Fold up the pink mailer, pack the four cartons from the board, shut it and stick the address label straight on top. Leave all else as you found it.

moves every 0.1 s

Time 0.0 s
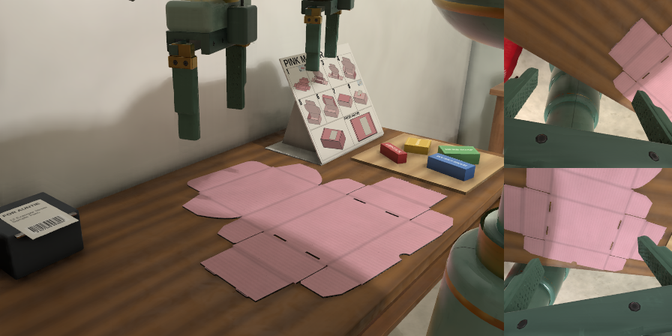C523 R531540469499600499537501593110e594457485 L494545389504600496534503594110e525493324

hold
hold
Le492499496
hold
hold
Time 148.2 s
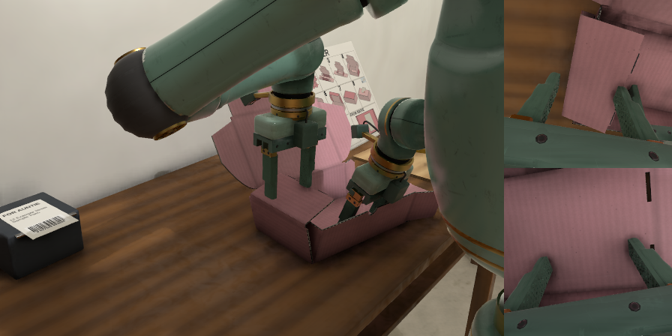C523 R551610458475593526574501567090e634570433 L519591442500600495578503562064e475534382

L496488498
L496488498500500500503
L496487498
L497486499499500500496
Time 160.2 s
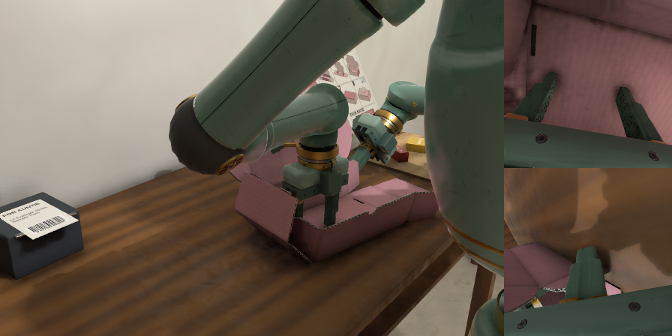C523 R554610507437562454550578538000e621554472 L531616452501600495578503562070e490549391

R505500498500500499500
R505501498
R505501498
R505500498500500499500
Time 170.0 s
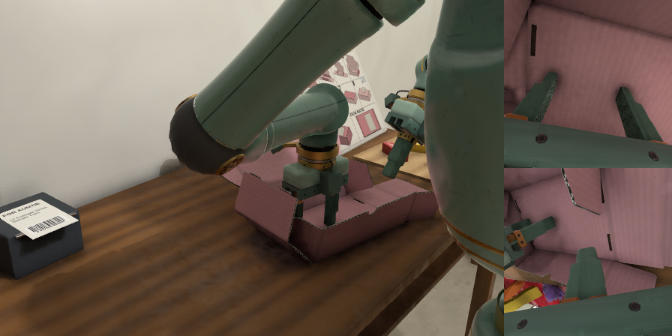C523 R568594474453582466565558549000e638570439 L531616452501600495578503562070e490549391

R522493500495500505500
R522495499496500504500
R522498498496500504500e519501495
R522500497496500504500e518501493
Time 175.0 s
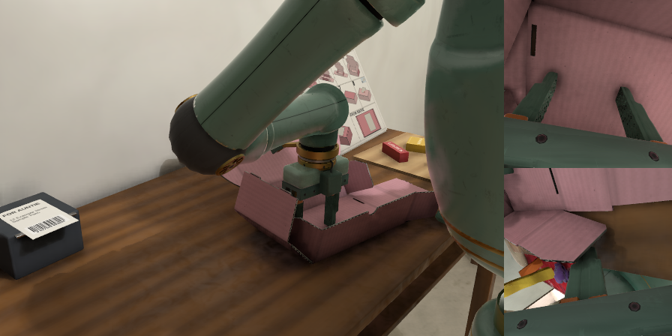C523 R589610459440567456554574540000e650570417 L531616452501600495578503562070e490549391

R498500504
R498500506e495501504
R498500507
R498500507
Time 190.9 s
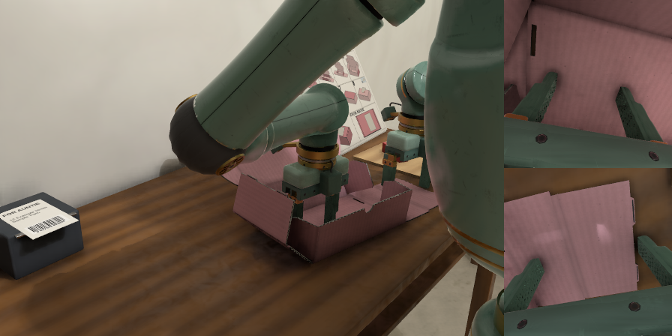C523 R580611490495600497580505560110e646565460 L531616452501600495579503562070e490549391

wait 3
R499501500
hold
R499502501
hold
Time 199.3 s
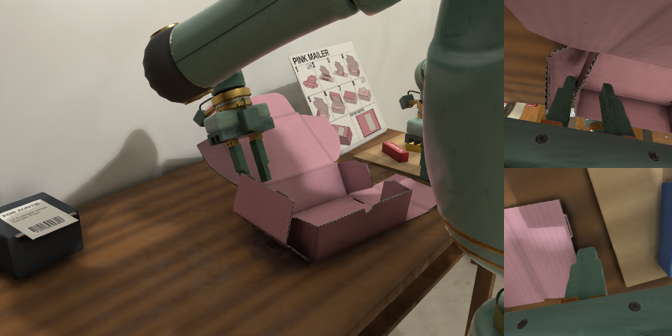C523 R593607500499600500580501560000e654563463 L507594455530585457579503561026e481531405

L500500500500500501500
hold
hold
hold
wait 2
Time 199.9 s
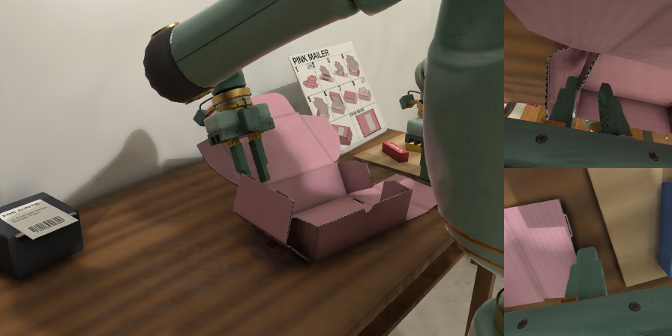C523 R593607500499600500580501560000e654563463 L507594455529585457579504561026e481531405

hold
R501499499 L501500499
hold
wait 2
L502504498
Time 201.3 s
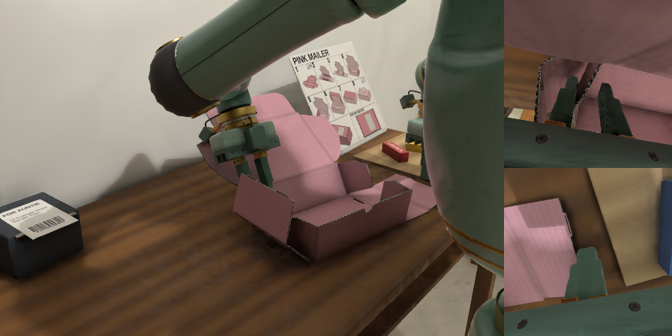C523 R593606500499600500580501560000e655563463 L509601452529585456579504561026e483535404

L500500500500500499474
hold
L500500499500500500500
hold
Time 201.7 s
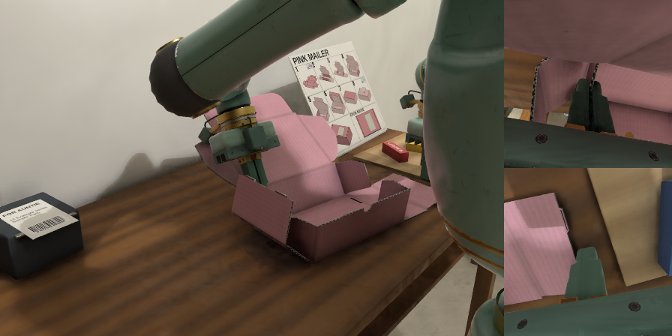C523 R593606500499600500580501560000e655563463 L509601452530585456579504561002e483535404

hold
hold
L501500499501500501500e501504496
L502500498504500503500
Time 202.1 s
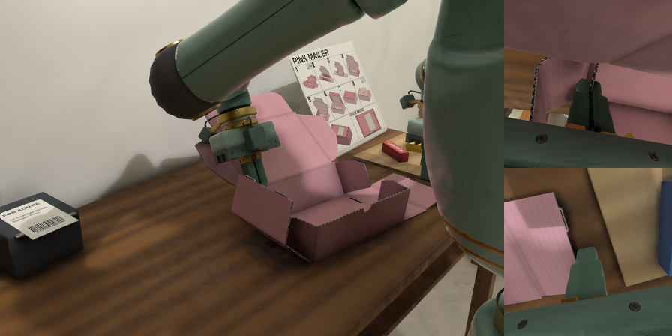C523 R593606500499600500580501560000e655563463 L509601452529585457579504561002e483536403

L503500497506500504500
L503500497506500505500
L503501497506500505500
L503501497507500505500
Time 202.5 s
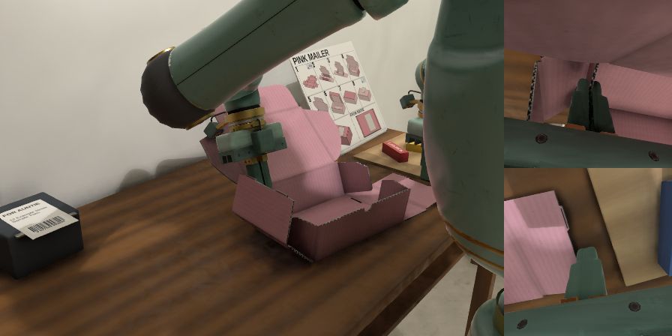C523 R593606500499600500580501560000e655563463 L511601451522591465579504561002e482537398

L502501496507500505500
L502501496506500504500
L502501497506500504500
L503502497506500505500
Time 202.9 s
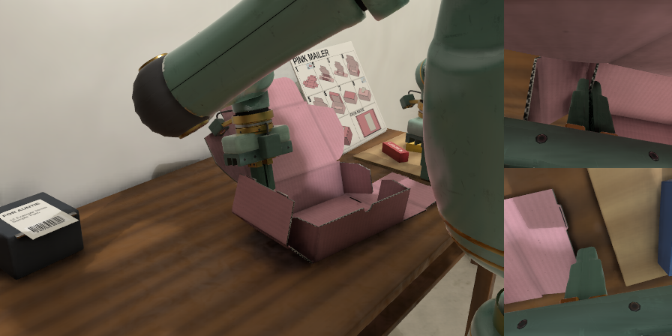C523 R593606500499600500580501560000e655563463 L511602449516595474579503561002e480538393

L503502497507500505500
L503501496507500505500
L502501496506500505500
L502502497506500505500
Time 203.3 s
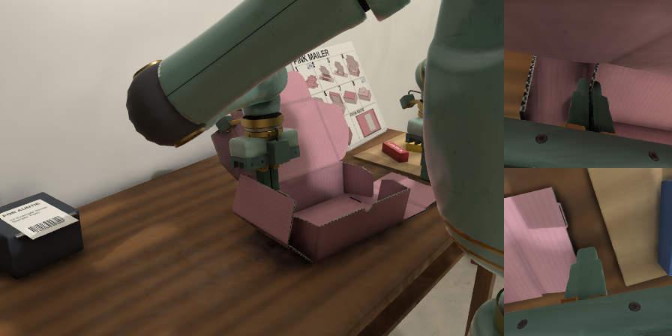C523 R593606500499600500580501560000e655563463 L512603448509598483579504562002e479539388

L502503497506500505500
L503502497507500505500
L503502497506500504500
L502502497506500504500
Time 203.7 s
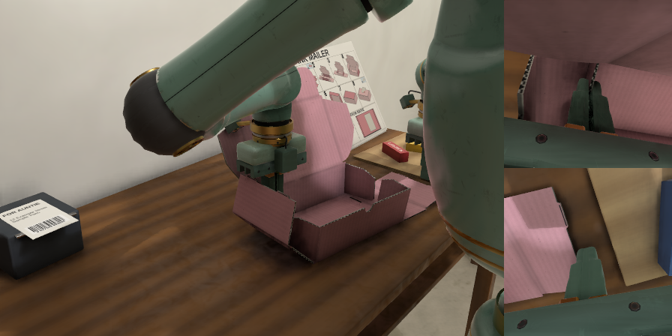C523 R593606500499600500580501560000e655563463 L513604447503600491578503562002e479540384

L501502498506500504500
L501501499504500503500
L501500499
hold
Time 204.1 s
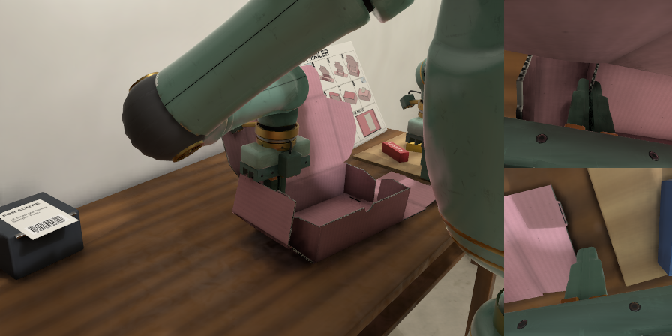C523 R593606500499600500580501560000e655563463 L513605447499600496578503562002e480540381

hold
hold
L501503499502500501500
L501506499503500502500
L501508499
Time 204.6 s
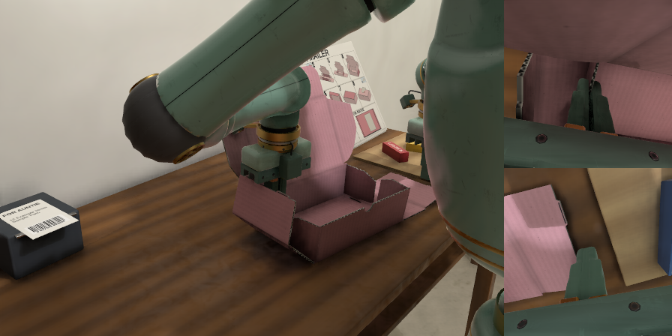C523 R593606500499600500580501560000e655563463 L513606447497600498578503562002e480541381

L501509499
hold
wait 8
L501506499
L500502500498500498500
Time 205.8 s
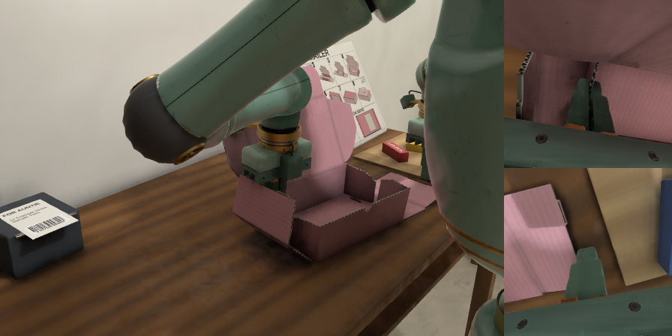C523 R593606500499600500580501560000e655563463 L513606447497600499578503562002e480541381

L500500500496500497500
L500499501495500496500
L500501500497500497500
L500502500
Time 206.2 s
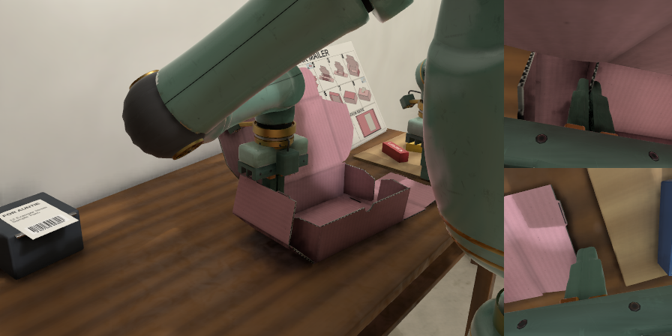C523 R593606500499600500580501560000e655563463 L513605447501600494578503562002e479540383

hold
L500503500499500499500
hold
hold
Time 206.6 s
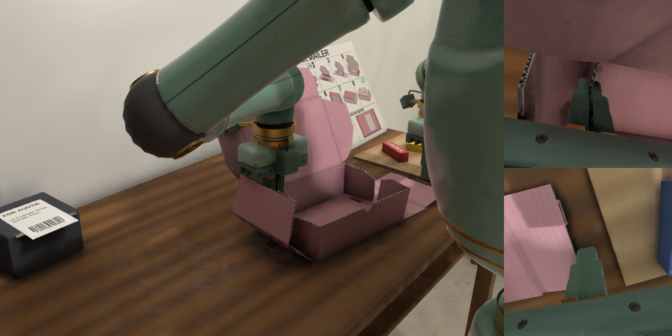C523 R593606500499600500580501560000e655563463 L513605447501600494578503562002e480540383

hold
R498501501
R497502503500499500500
R496502504
R497502504500499500500
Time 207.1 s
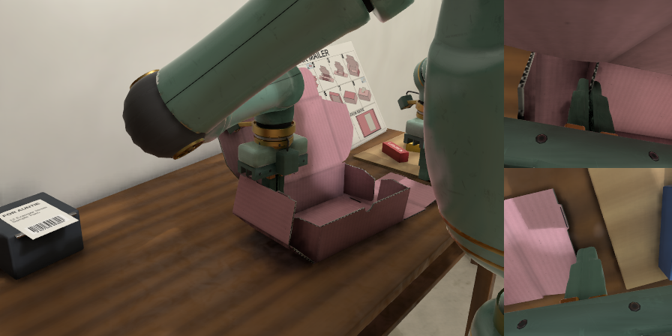C523 R592607501499600500579501561000e654563464 L513605447501600494578503562002e480540383

R497503504500499500500
R497503505 L500502499
R496502505501499500500
R497503504 L500503499
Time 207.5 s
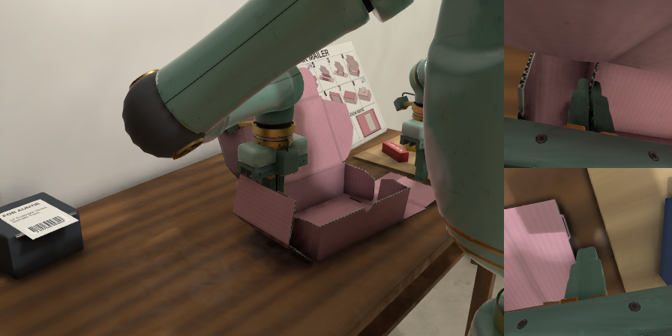C523 R591608503499600500579501562000e652563465 L513605447501600494578503562002e479540383

R498504501500499500500
R499505499
R499506499
R499505499
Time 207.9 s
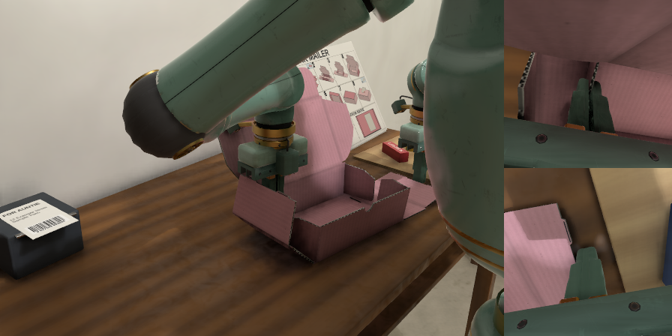C523 R590610503499600500578500563000e651563465 L513605447501600494578503562002e479540382

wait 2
R500500500
hold
R499500499
R498500498
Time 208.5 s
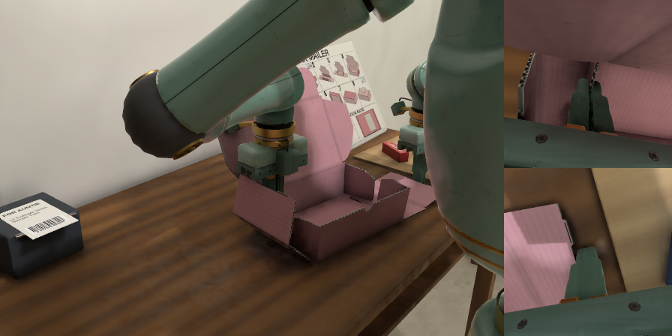C523 R590611503499600500578501563000e651563465 L513605447501600494578503562002e479540382

R496500496
R496498497
R497496498
R497494498499500501500
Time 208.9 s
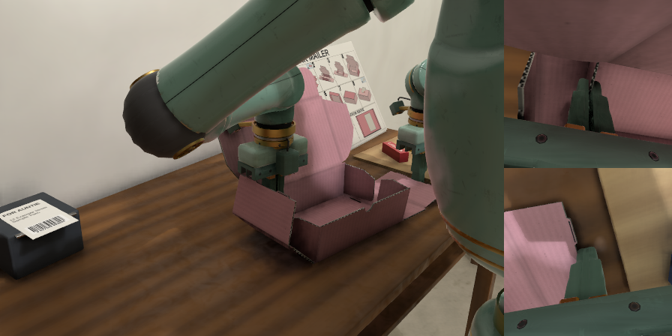C523 R589610502500600500578500563000e651563465 L513605447501600494578503562002e479540382

R497494498
R497494498
R497494498
R497494498
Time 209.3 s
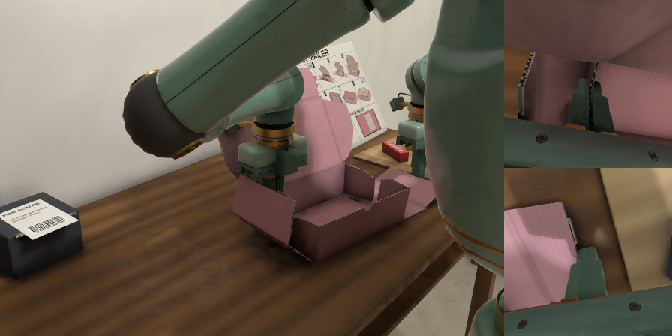C523 R589608501499600500578501563000e650563465 L513605447501600494578503562002e479540382

R497494497
R496494497
R496494498
R496494498
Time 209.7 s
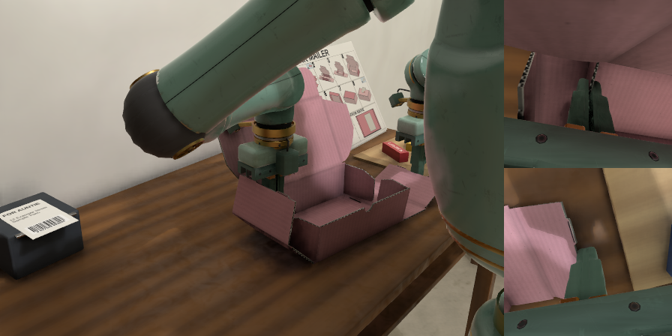C523 R588605501499600500578501562000e650563465 L513605447501600494578503562002e479540382

R497494498
R497494497
R496494497
R496494498
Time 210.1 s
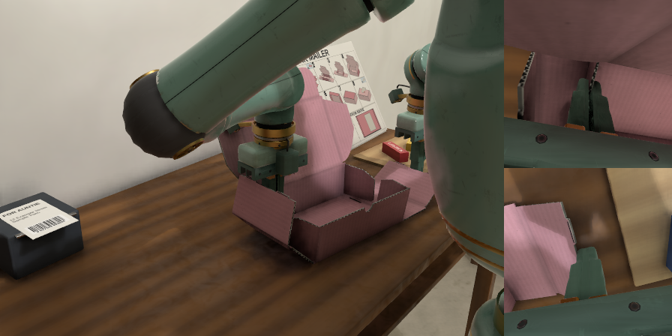C523 R587603500499600500578501562000e649563465 L513605447501600494578503562002e479540382

R496494498
R496494498
R496495498500500501514e496502497
R496495498500500501509
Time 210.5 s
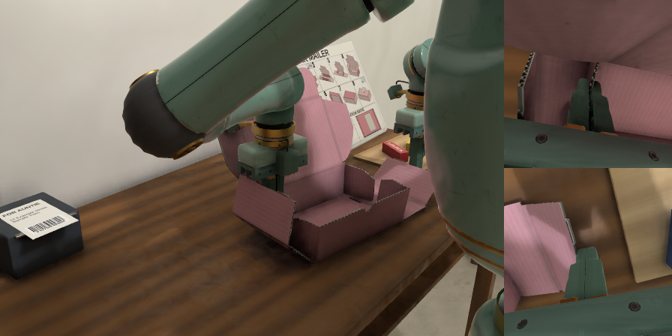C523 R586601500499600500578501562012e648563465 L513605447501600494578503563002e479540382

R497494497
R497494497500500500500
R497494498
R497494499
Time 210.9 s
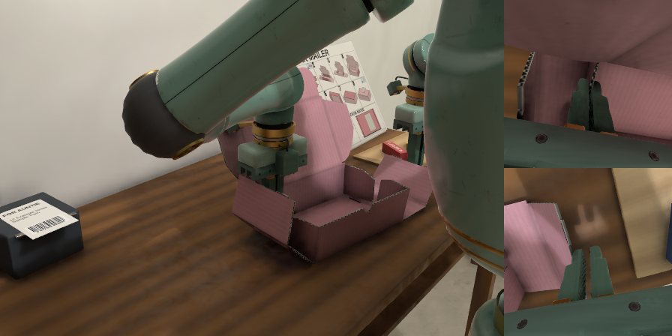C523 R585598499499600500578501562008e647563465 L513605447501600494578503563002e479540382

R497494499500500500513
R497494498
R497494498
R497494498
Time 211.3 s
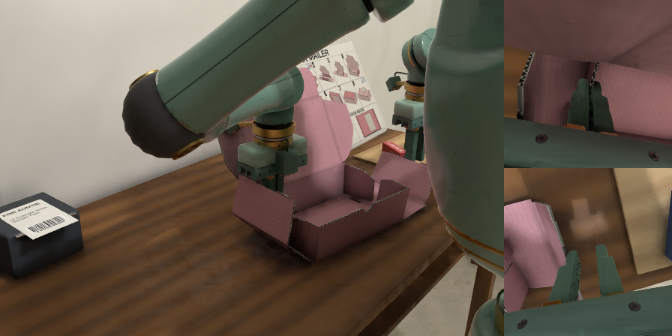C523 R585596498499600500578501562020e646563465 L513605447501600494578503563002e479540382

R497494498
R497494498
R498494499500500500512e502496506
R497495499e503495508
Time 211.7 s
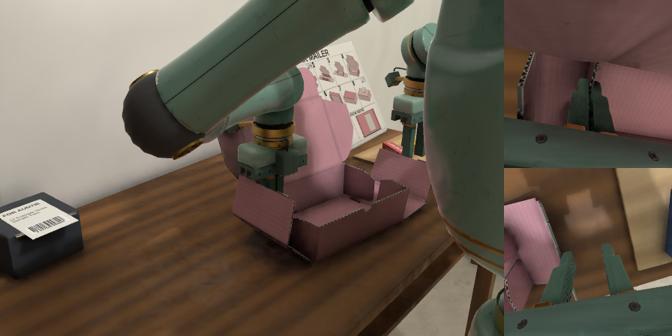C523 R584594498499600500578500562032e646562466 L513605447501600494578503563002e479540382

R497495498e502496508
R497495497e501497507
R497495498e501496507
R497495499e501496507
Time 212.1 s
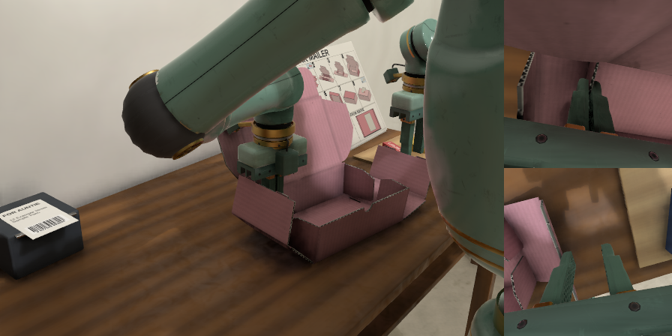C523 R583592497499600500578501562032e647560470 L513605447501600494578503563002e479540382

R497495498499500501512e501496507
R497494498e501496507
R497494497500500500500e500496506
R497495497e500496506
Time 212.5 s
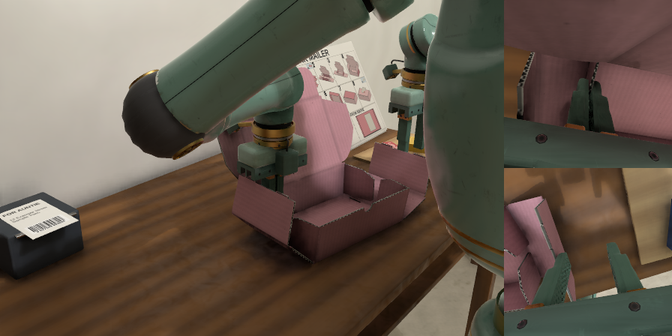C523 R582590496499600500578501562044e647559472 L513605447501600494578503563002e479540382

R497496498e500496506
R497496498e500495507
R497495497e500495507
R496495497500500500511e500495507
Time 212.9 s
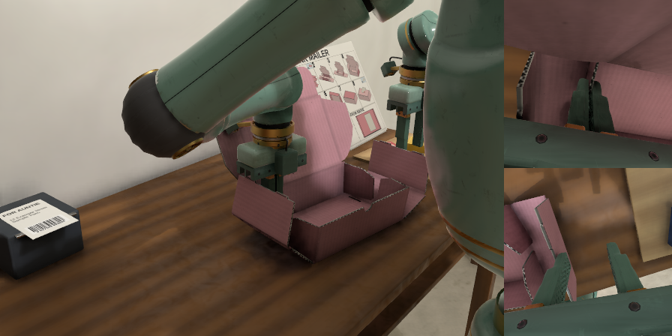C523 R580588495499600500578501562044e647557475 L513605447502600494578503563002e479540382

R496495497e499496506
R496496497e499496505 L502503500
R496496497e499496505
R496496497e499496505 L502502500
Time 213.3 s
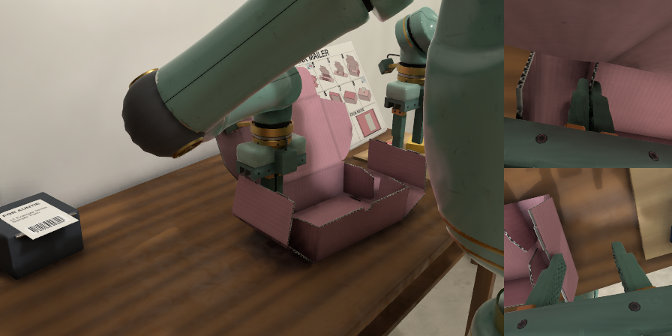C523 R579586494499600500578500562054e646555478 L513605447502600493578503563002e479540383

R496496497e499496505
R496495497e498496505
R496496496e498496505
R497497497e499497504 L501503499
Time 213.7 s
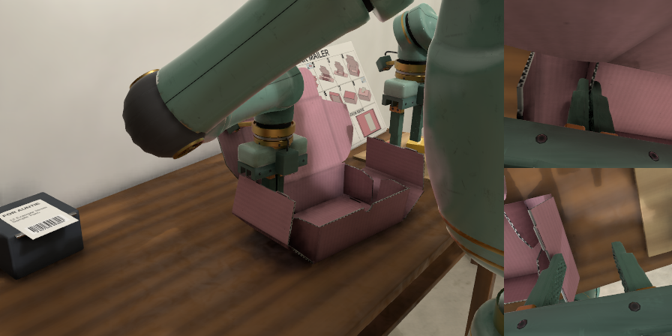C523 R577585492499600500578501562055e645553480 L513605447501600494578503563002e480540383

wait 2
L501502500
hold
R498500499 L501503500
R497500497
